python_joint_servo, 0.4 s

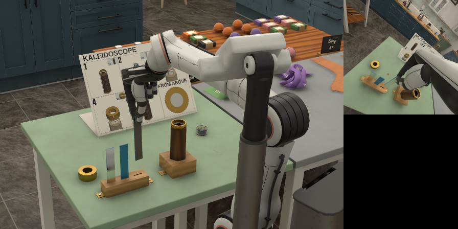R joints 8 -19 110 -21 60 -7, 528 -57 242, 0 0 -100, 97 -25 0, 0, tips 20 57 176, 23 76 178, 9 64 89, -15 61 80, -31 59 72. Torso joints 399. Camera -621 920 1043, 63 -62 -47, -69 -72 2
arm.servo_j([0.135, -0.323, 1.926, -0.370, 1.048, -0.127])
arm.gripper.move(0.000)
arm.move_thumb(0.020, 0.057, 0.176)
arm.move_index(0.023, 0.076, 0.178)
arm.move_middle(0.009, 0.064, 0.089)
arm.move_ring(-0.015, 0.061, 0.080)
arm.move_little(-0.031, 0.059, 0.072)
torso.move(0.399)

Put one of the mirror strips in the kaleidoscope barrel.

arm.servo_j([0.144, -0.309, 1.816, -0.394, 1.166, -0.187])
arm.move_thumb(0.022, 0.071, 0.171)
arm.move_index(0.026, 0.061, 0.172)
arm.move_ring(-0.015, 0.061, 0.079)
arm.move_little(-0.030, 0.059, 0.072)
